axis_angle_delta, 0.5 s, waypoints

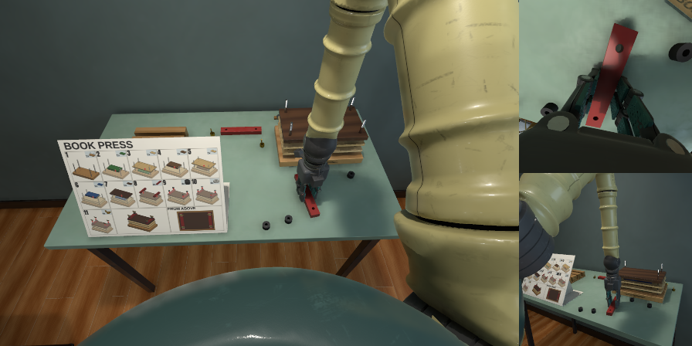R 541 -290 23, 0 0 -100, -2 -100 0, 29. Head -14 52. Camera 123 -19 722, 60 -15 -78, -25 -97 0

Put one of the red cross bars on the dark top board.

position: 0.1 0.0 2.3; gripper: 0.0
